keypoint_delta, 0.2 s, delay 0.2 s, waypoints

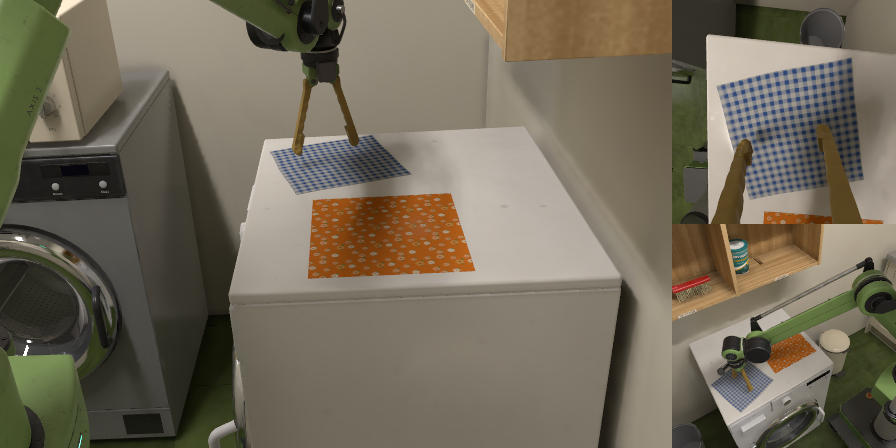R -48 525 1334, 0 100 0, 95 0 30, 96. Camera 1414, -2 46 89, 100 5 0

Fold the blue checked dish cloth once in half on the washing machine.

R505519495499500502501500498
